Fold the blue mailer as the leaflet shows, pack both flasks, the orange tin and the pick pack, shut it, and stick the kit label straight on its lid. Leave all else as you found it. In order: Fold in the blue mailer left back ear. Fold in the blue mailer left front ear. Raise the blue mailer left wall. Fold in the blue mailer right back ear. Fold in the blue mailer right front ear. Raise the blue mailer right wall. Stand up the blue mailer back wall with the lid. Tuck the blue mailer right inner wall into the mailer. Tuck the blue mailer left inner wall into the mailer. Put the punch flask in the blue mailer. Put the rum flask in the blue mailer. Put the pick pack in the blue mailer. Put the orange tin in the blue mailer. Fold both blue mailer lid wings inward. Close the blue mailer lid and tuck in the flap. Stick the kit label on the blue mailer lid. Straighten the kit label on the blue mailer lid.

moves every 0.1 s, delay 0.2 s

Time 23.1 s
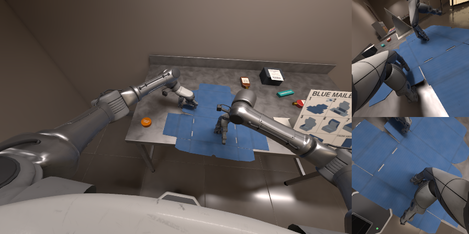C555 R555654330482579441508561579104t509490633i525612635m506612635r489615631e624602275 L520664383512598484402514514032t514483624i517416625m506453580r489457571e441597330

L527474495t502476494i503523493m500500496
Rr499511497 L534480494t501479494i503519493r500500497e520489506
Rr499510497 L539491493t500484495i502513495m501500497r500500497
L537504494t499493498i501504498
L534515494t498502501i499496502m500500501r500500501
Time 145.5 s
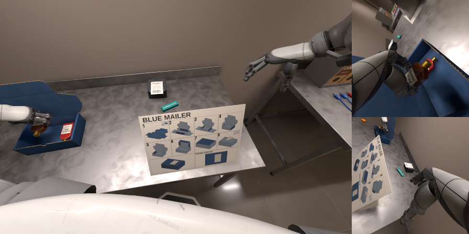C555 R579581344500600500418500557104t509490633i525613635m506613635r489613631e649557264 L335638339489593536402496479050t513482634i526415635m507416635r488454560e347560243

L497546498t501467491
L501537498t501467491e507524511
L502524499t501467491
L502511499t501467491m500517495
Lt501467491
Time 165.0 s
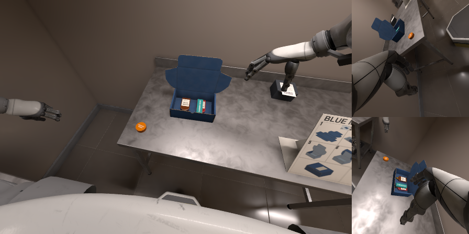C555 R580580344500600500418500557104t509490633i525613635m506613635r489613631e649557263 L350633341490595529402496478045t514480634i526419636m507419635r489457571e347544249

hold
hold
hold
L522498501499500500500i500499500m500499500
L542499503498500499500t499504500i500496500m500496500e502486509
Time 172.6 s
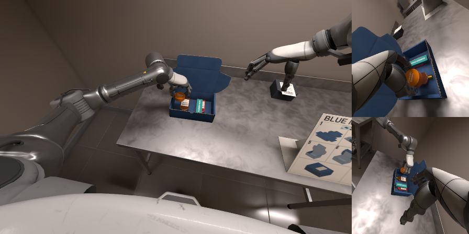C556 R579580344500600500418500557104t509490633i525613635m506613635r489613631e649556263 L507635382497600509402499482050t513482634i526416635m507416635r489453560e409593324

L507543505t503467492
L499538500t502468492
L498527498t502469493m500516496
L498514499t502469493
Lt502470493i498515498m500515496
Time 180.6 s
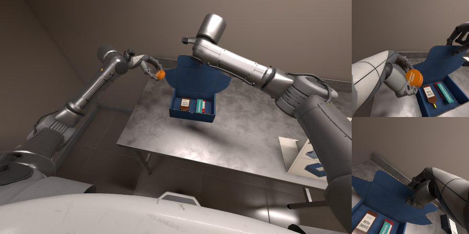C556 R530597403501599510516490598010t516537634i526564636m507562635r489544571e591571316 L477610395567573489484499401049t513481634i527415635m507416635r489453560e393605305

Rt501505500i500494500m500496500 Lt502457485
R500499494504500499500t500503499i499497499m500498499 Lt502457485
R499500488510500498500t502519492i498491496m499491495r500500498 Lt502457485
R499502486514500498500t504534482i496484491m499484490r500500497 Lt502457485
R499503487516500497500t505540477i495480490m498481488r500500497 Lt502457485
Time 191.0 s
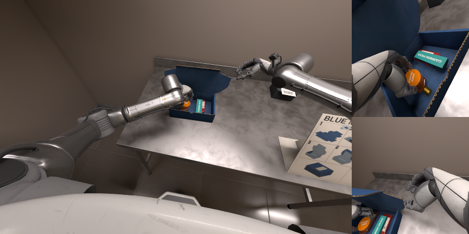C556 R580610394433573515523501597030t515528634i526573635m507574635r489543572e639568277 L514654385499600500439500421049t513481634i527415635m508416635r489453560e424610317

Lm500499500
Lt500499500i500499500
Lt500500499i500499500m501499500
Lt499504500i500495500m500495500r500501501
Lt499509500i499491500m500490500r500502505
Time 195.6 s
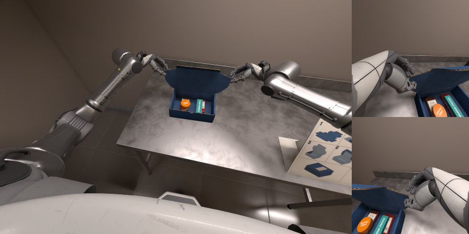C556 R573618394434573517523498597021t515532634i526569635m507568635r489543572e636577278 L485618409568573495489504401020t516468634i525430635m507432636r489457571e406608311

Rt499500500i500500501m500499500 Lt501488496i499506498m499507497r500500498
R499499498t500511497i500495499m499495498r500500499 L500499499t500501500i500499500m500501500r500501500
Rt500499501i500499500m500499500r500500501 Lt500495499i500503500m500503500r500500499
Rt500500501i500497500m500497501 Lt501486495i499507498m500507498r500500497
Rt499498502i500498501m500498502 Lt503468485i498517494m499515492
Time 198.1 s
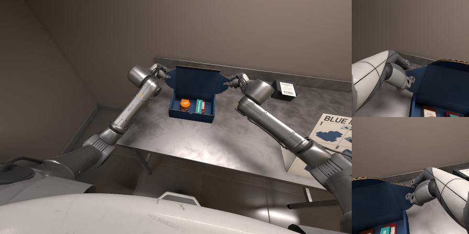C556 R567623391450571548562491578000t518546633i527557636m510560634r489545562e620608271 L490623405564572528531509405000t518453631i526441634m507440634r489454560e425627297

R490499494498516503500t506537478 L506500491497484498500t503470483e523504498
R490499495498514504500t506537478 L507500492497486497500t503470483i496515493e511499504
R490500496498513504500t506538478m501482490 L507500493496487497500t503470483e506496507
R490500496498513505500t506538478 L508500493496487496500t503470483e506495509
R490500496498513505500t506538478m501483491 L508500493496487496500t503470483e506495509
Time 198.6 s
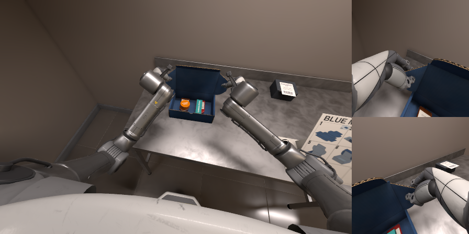C555 R564623389462571559582497556000t518545633i527557636m503559634r489547560e608617274 L492623401556571543558503419000t518453631i525441634m508441634r489454560e437631293

R490500497498513504500t505537479i492475488 L507501494496488496500t503470483e506494510
R488500498498513505500t505537479 L508501494496488496500t503469483e507493511
R487500498498513506500t506537479 L509501495496487495500t503469483e509493512
R487500499498513506500t506537478 L511501495496487495500t503469483e512493512
R487500500499513506500t506538478i492474487 L512501495496487495500t503469482m498517490e518495508
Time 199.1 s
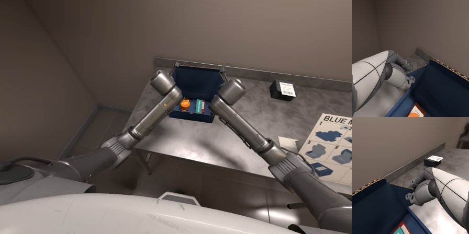C555 R561623387471570565593506535000t518545633i527557637m510559634r489547560e596621278 L494623399549570551576495435000t518454632i524440634m508441634r489454560e439629297

R486500501499511506500t506538478 L513501496496489494500t503468482e522497504
R486500500500508505500t506538478 L514502495498492494500t503468482
R487506492506504502500t506538478 L509508488505496495500t503468482m501517491
R489512482513500499500t506538478 L504514479512500496500t503468482
R490518477517498498500t507538478e510519464 L502520474516502496500t504467481
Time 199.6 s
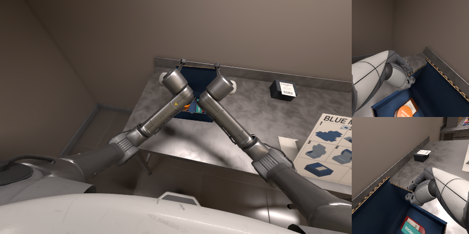C555 R556623387479569570598516514000t518545634i527558637m510559633r489547560e584623282 L499622397543569559587485454000t518455632i523439634m503441633r489454560e447627300

R491522477518498497500t507538478e512517463 L501523476517502496500t504467481
R492525480517498498500t507538478 L500526480516502496500t504468481
R494524484514497498500t507538478m495483490e503514466 L500526483514503496500t504468481
R495516491508497499500e500509478 L501519490508503497500t504467481i498516493
R495508497 L503511497t504467481
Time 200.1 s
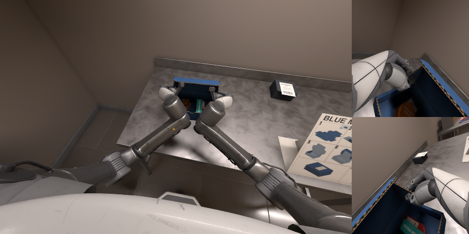C555 R554631378484547587599507514000t518545634i527558637m510559634r489547560e587632266 L497630387544548576588494453000t518454632i524440634m507440635r489454560e439637283

Lt504467481m498519489
Lt504467481
R496502501499497500500t506531485i494479491m497487493 Lt504467481
R497502501t502511496i498493498m499496498 L503505501t504468481
Rt500499500i501500500m500501500 L502505501t504467481
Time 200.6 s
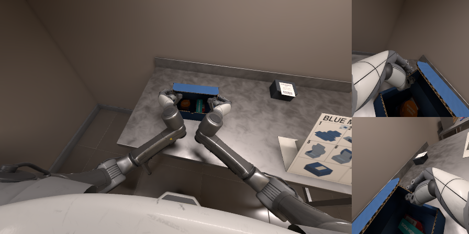C555 R554634375484539591599505515000t518544634i527558637m509559634r489547560e587634260 L497633385546540579587496452000t518454632i524440633m506440634r489454560e435639278

R498501501i501500500 L501505501t504467481
R499501500i500500499m500501500 Lt504467481
Rt500500499i499501500m500501500 L502504501499502500500t504467481i498515494
R499499499t500498499i499503499m500503500 Lt504467481
R499492491t499494499i500507498m500507500r500499503 Lt504467481
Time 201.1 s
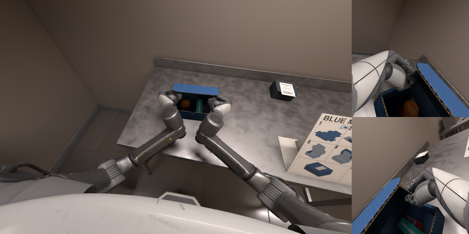C555 R554635375483540590598505517002t517542634i527560637m509560634r489547560e588634260 L497633385546540579587496451000t518454632i524440633m505440634r489454560e435639278

R500484482t498491500i500512496m499510501r500497506 Lt504467481
R501480476t498489501i500517496m498512501r500497507 Lt504467481
R502480477499499500500t500497501i499504500m498504501r500498507e507501492 Lt504467481
R504483487495494498500t500498500i499499501m499503500r500499505e515495500 Lt504467481
R506485497491489495500t499496500i499498501m500504500e523489507 Lt504467481
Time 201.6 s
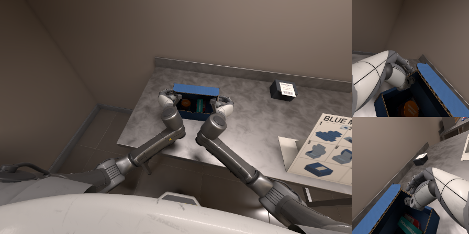C555 R554629369482540590598505518022t516533634i527572634m508570635r489544566e589635256 L497634385547540579587496451000t518455632i525440633m505440634r489454560e435639277

R508486501489487494500t499492500i500505500m500509500r500500502e526485511 Lt504467481
R508486501488486494500t498489500i500509500m500511500e526483512 Lt504467481
R507486501488486495500t498489500i500511500m500511500e526481514 Lt504467481
R506486501488486495500t498489499i500511500m500511500 Lt504467481
R506486501488486494500t499493500m500507500 Lt504467481
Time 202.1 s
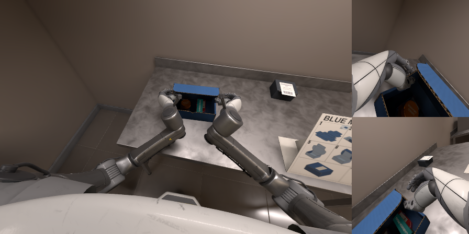C555 R556622366470555578594502534038t514524634i526577635m507580635r489543571e600630258 L497634385547540579587496451000t518455632i525440633m505440634r489454560e435639277

R506487501488486494500t499496500m500502500 Lt504467481
R506488501488486495500 Lt504467481
R505487501488486495500m500498500 Lt504467481
R504487501488486494500e521471520 Lt504467481
R504487501488486494500 Lt504467481
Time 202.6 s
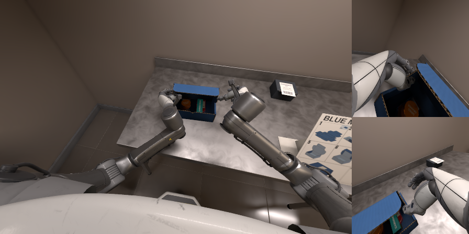C555 R559617366459573555582503557059t513514634i526588635m507590635r489543571e612619266 L497634385547540579587496451000t518455632i525440633m505440634r489454560e435639277

R503487502488486494500 Lt504467481
R502487502487486495500 Lt504467481
R500487503487486494500 Lt504467481
R497487504488486494500 Lt504467481
R493488507489486495500 Lt504467481
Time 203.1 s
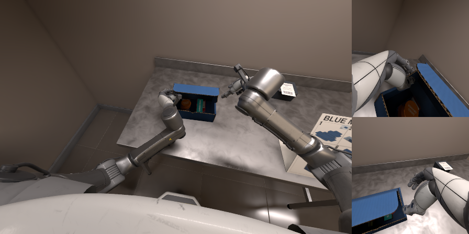C555 R560611365457586527566510574059t512513634i526588635m507588635r489543571e621605275 L497634385547540579587496451000t518455632i525440633m505440634r489454560e435639277

R489490509488486495500 Lt504467481
R486493510488486494500 Lt504467481
R485496510488486494500 Lt504467481
R484498511488486495500 Lt504467481
R484499511488486495500 Lt504467481
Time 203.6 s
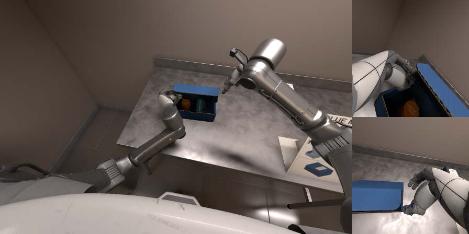C555 R557606368464593496547522586059t512513634i526588635m507588635r489543571e619591289 L497634385547540579587496451000t518455632i525440633m505440634r489454560e435639277

R483500510489486494500 Lt504467481
R483501509489486494500e480479525 Lt504467481i497515494
R483502509489487494500e482471525 Lt504467481
R483502509489487495500e480471524 Lt504467481
R480500512491489496500e473476524 Lt504467480
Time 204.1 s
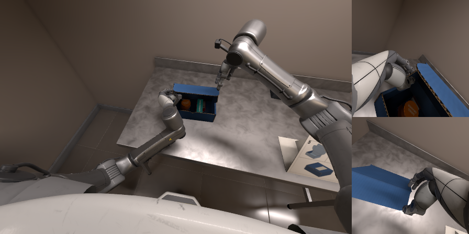C555 R549607372478592468527537589059t512513634i526588635m507588635r489543571e610581303 L497633385547540579587496451000t518455632i525440633m505440634r489454560e435639277

R477501513493491497500e468484522 Lt504466480
R484505509498495498500e478496512 Lt503467480
R494511502 Lt503466480
R500514497503500499500 Lt504466480
R501514497503500499500 Lt504466480
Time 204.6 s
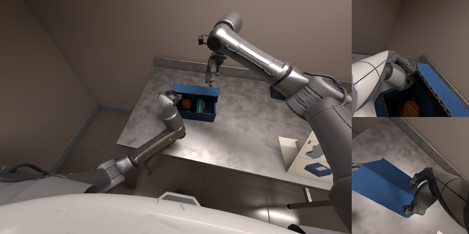C556 R540608377492587451514549586059t512513634i526588635m507588635r489543571e598571314 L497634384547540579587496451000t518455632i525441633m505440634r489454560e435639277

R500515498503500500500 Lt504466480
R500514498503500500500 Lt504466480i497515493
R500508498 Lt504466480
Lt504466480
Rm499500501 Lt504466480
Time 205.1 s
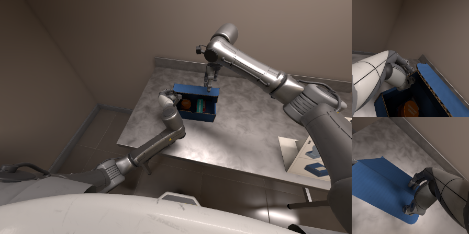C555 R539616377493589455514545588059t512513634i526588635m507588635r489543571e598576312 L497634385547540579587496451000t518455632i525441633m505440634r489454560e435639277

Lt504466480
Rm499501501 Lt502474487i497511496m500514493
L500501500t501490497i499504499m500505498
L499501500t500501500i501500500m500499500
Rt500502500 Li501499500
L499501501t500500499m500498500
Rm501500500 L499501500t500500499i500499500
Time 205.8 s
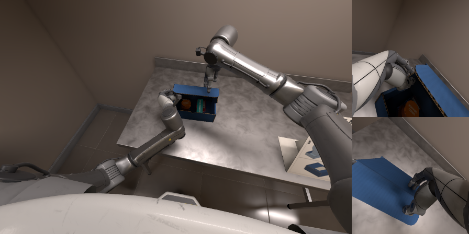C555 R539617377493590456514544588060t512513634i526588635m506589635r489543571e599576311 L497634384547540579587496450001t517457633i525440633m505440634r489454560e434639277

L498499498t500501499i500497500m500497500
L495492491t499508500i500490501m500493500r500501503e495500499
R500500498 L492484483t497515501i500486502m501489501r500502506e492502495
R500501497503500500500 L491479477t497519501i500485502m502487501r500503507e493502492
R500503495506500499500 L492480479500501501500t499507502i500496501m502496501r500502507e494502493
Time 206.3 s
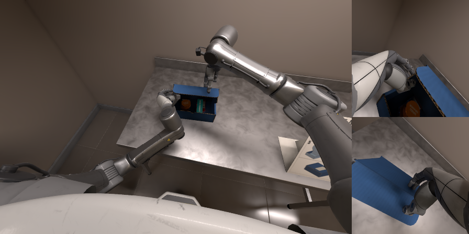C556 R539617377493589456515545588059t512513634i526588635m507589635r489543571e598576311 L495632382547541578586495450013t516463632i526433634m505434634r489454562e433639276

R501504494507500499500 L493486488498504506500t500502501i500497500m501497500r500501505e489498502
R500504493507500499500 L493492498496508511500t500501500i500496500m500496500e483493513
R500504494506500499500m499499500 L493494504494510513500t499506500i500491500m500491500
R500504494506500499500 L492496505494511514500t498509500i500489500m500489500r500500501
R501504494507500499500 L493495504494511514500t498511500i500489500m500489500
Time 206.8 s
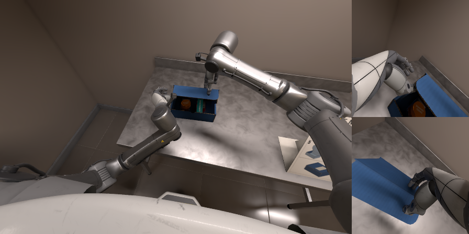C555 R539618375494594466515535592059t513514634i526588635m507589635r489543571e602579309 L491626376549549572582502443037t514475634i526421635m507423635r489457570e427638275

R501505493507500499500 L493495503494511514500t498511500i500489500m500489500
R500505493507500499500 L494494503495511514500t498511500i500489500m500489500
R500505493507500499500 L494495504495511514500t498511500i500489500m500489500e480483522
R500505493507500499500 L494495504494510514500t498511500i500489500m500489500e481482524
R500506494506500499500 L493495504494510514500t498511500i500490500m500489500
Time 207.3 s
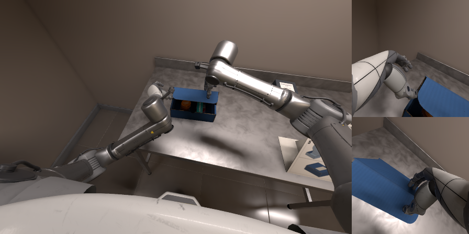C555 R539621373496597477516523596058t513514634i526588635m506588635r489543571e605582305 L487624378547568557567515428070t512492634i526403635m507406635r489457571e417632284

R499506493506500499500 L494495504494511514500t498511500m500489500
R499505493507500499500 L494495504494511514500t499509499i500496501m500490500
R499506493507500499500 L494495504494511514500t499506499i500496500
R499506493506499499500t500499500 L494496503494511514500
R495504496504500500500 L495496504494510514500
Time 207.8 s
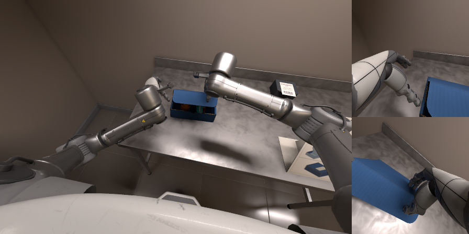C556 R539623371498599489516511598058t513514634i526588635m506588635r489543571e608586301 L484623380536584541547521414102t509508634i526391635m507389636r489457571e408623295

R491501499502500500500 L495496504495510514500e490477521
R489501500 L495496504494511513500
R488501500501500500500 L494496504494511513500
R489500500502500500500e492500505 L494496503494511514500
R489500500t500502500m501500500e492499506 L495496503495510514500
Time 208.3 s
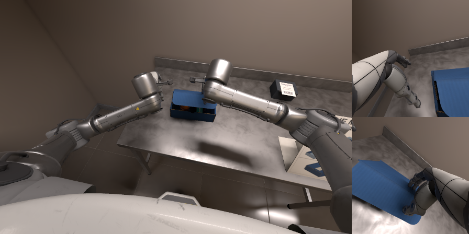C556 R536625370499600493516507598060t512512634i526588635m506589635r489543571e607589300 L480622382520595525524520405103t509510633i526388635m507387636r489457571e402612305

R489500501 L496496503495510514500
R489501500501500500500 L497498505494511513500
R490500500t500503500 L504503511494514507500
R489500500501500500500 L513509517495517500500
R489500500501500500500 L518512520496518497500
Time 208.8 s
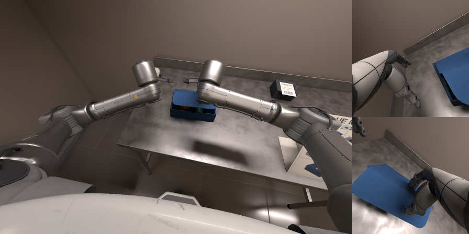C556 R530625371499600495516505599060t512512634i526588635m507589635r489543571e603589303 L477622384500599514501514401103t509510633i526388635m507387636r489457571e400601314

R489501501 L518513522496518496500
R490501501502500500500t501503500 L518513523496518496500
R489500500m499499500 L519514523496518496500
R489500500t501504500 L520515521496518496500
R489500500501500500500 L520517520496518496500
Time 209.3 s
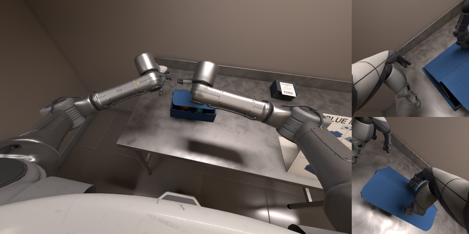C556 R524625372499600497516503599060t512512634i526588635m507589635r489543571e598590305 L486629395506600503469505405103t509510633i526388635m507387636r489457571e402596318

R489501500m500499500 L520520516496518496500
R490501500501501500500 L520523512496517496500
R490501500502501500500 L522527504497514496500e522498510
R489500500m501499500 L522530498498511497500
R489500500 L517530490499506498500
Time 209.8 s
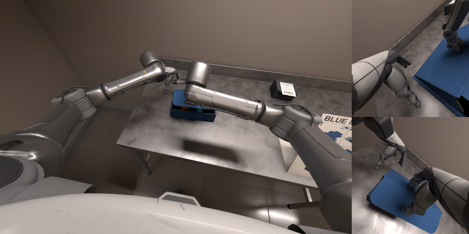C556 R519626372500600498516502599059t513514634i526588635m506589635r489543571e593591306 L497640404511599491440500420103t509510633i526388635m507387636r489457571e411592325

R490500500501500500500 L510526486
R493500499 L504516489
Rt500502500
hold
Rt500501500
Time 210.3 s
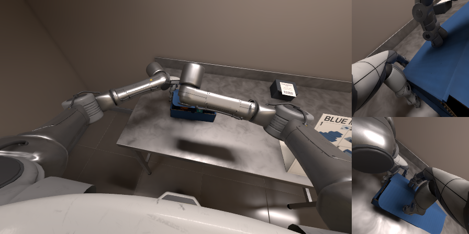C556 R514626372500600499516501599058t513514634i526588635m507589635r489543571e589591308 L503652400513599489434500425103t509510633i526388635m507387636r489457571e417596325

L501499499
Rm500499500
hold
L501498498
Rt500501500
Rt500501500m499499499
Rt500500501
Rt500499500
R500502500503500499500m500499500
R497505500508500499500m500500501e500503498 Lt500499500
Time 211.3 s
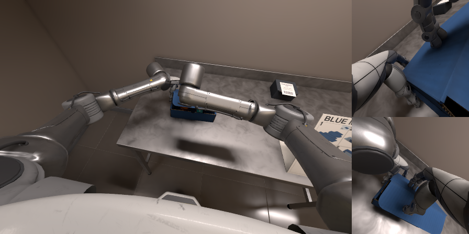C556 R514626372500600499516501599058t513514634i526588635m506588635r489543571e589591308 L503652399513599489434500425103t509511633i526388635m507387636r489457571e417597324

R494508499512499498500t500501500m500501501
R493509499514499498500
R494510500512500498500t501504500
R497509502510500499500 Lt500501500
R499509503508500500500t501505500
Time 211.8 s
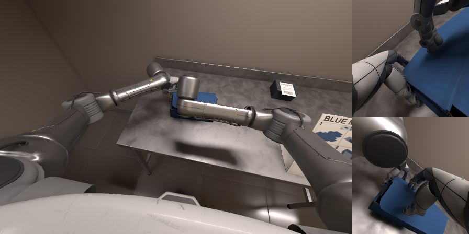C556 R512629373503599516515484598062t512510634i526588635m506588635r489543571e589594307 L503652400513599489434500425103t509510633i526388635m507387636r489457571e417597325

R500509502507500500500t501506500
R500509502506500499500 Lt500499500
R500509503505500499500t501507500
R500509503505500500500
R500508503504500500500t501508500
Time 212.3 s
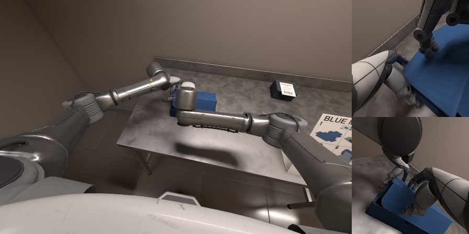C556 R512633375505596527515473595062t512511634i526588635m506588635r489543571e588598304 L503652400513599489434500425103t509511633i526387635m507387636r489457571e417597325

R501508502504500500500e500502498 Lt500499500
R500509499506500500500t501508500e500504497
R500509497508500499500t501508500
R500509496508500499500 Lt500499500
R500507497504500500500 Lt500497501i500502501
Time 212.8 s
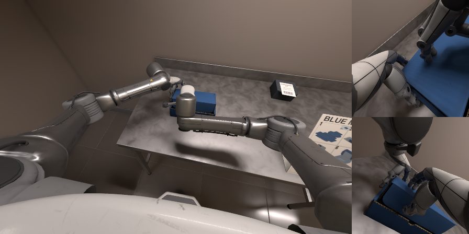C556 R512638376505594534514465593060t512512634i526588635m506588635r489543571e589600303 L503652400513599489434500425103t509509633i525386634m507387636r489457571e417597325

R499507497498500501500t501507500 Lt500497501
R497504494493500501500 Li500503501
R494500488491500501500 Li500504501
R492500484490500502500i500499501m501497500 Li501504501
R493504482491500502500t500501500i500497501m501495500e497502500
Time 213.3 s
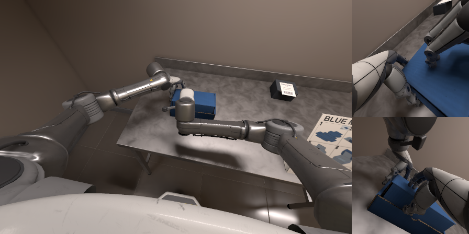C556 R511641374505594533515467593060t513515634i526590635m506593636r489543571e588602301 L503652400513599489434500425103t509509633i525387635m507387636r489457571e417597325

R496509483493500501500t499495500m501493499e499503499
R498513487494500501500t499494500m500493499e499504497 Li500499500
R499515492495500501500i499498500m500493499 Li500498500
R500513496496500501500i500500499 Li500497499
R500509497m500496500
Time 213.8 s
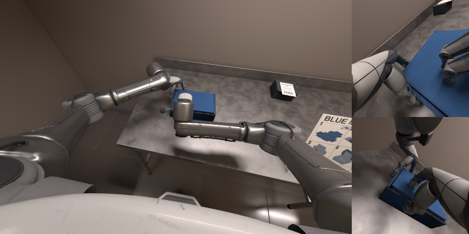C556 R509645366503598521515479597058t513515634i526588636m507589635r489543571e587604300 L503652400513599489434500425103t509509633i526391636m507387636r489457571e417597325

R500505498
R500503498499500500500
hold
hold
R502482499498493500500t500502500i500498501m500497501 L502480505t501494502i500503501m500502500
R507463498497487500500t501505500i500495501m500495501e523476510 L501461510t501492501i500507500m500505499
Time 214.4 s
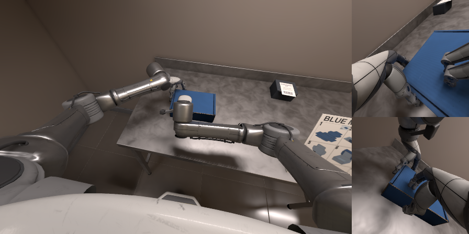C555 R509647366503598519515481597058t513514634i526588635m507588635r489543571e586605300 L503652400513599489434500425103t509509633i526388635m507387636r489457571e417597325

R521457498497485500500t501508500i500491500m500494500e539469506 L496451511501501500500t500499500i500510500m500509499
R536466495497485500500t502510500i500490500m500492500e550470495 L488453507501502501500i500510499m500510500
R545476494498485500500t502511500m500490500e557472485 L480458496502505502500i500509500m500511501
R549484494498484500500i500495500m500495500e558472478 L473466483503509503500i500510500m500511501
R551488494498484500500t500503500i500495500m500495500e556470474 L469477472504510504500i500511500m500511500
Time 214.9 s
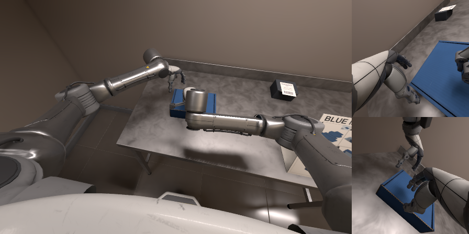C556 R516633364501599515496485599043t514521634i526580636m507580635r489543571e601594300 L501635403512599490433500426091t510505634i526399635m507396635r489457571e414588328

R552488494498485500500t500499500i500498500m500499500 L469485465504510504500i500511500m500511500
R552490494498485500500t500508498i499494499m499494498r500500499 L470491461503510504500i500511500m500511500
R552490495497485500500t500501500i500499500m500499500r499500500 L471493459503511504500i500511500m500511500
R552490495497484500500t500504499i500496499m500497499r500500499 L471494459503511504500i500511500m500511500
R551489495498484500500t499497501i500501500m500502501r500500501e533454472 L473494462503510504500i500505500m500511500
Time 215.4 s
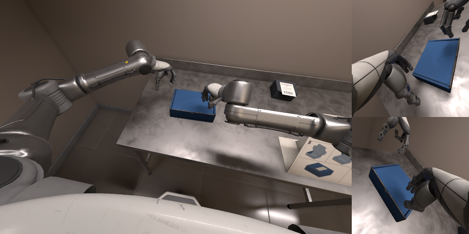C556 R542627361498599512468488594028t515529634i526573636m507572635r489543571e629579287 L486624390505600496422501437076t509507633i526415635m507413636r489457571e394581322

R551490494498485500500e527452474 L482496475i500505500m500505500
R548490495498486500500 L493499490500502501500t500497501i500501500m500501500
R532493497499491500500 Lt500485502i499506499m500504498r500500499
Lt500498500i500501500m500502500r500499500
L500500499t500498499i500501500
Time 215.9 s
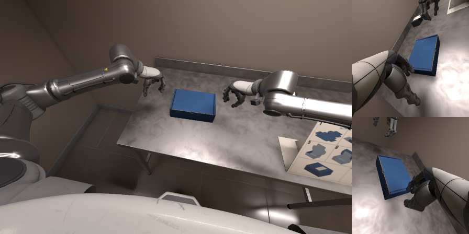C555 R568623359496600507443492582027t515529634i525572635m507572635r489543572e645557273 L475621376500600501415500448064t509506634i526426635m507426636r489457571e381577314

Lt500500499r500500501
Lt501493499
Lt502490500
R501499499 Lt502490500
R501499498 L499500499t502490500
